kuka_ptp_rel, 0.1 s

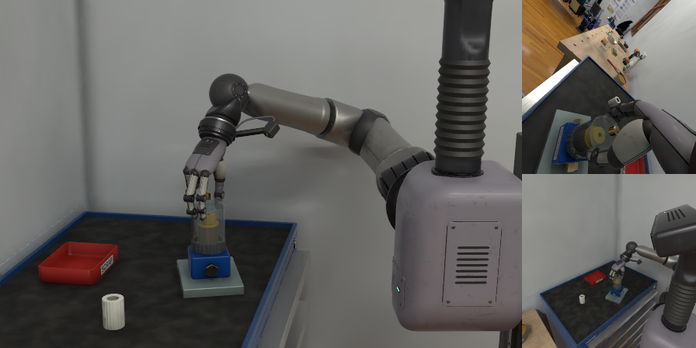R joints 151 85 50 113 -58 -76 -33, 401 -238 131, 0 -1 -100, 47 88 -1, 49, tips 13 8 105, 20 70 105, 5 70 105, -8 36 47. Torso joints 771. Base. Camera 331 1064 532, -1 -97 -25, -100 1 0

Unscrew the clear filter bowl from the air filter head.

PTP_REL {A1 -3.30, A2 -4.91, A3 0.70, A4 -4.84, A5 4.66, A6 -5.75, A7 -12.26}
GRIP(35.1)
SET_thumb({thumb_x -1.0, thumb_y -6.0, thumb_z 2.0})
SET_index({index_x 0.9, index_y 2.1, index_z 1.0})
SET_middle({middle_x 0.1, middle_y 3.2, middle_z 1.1})
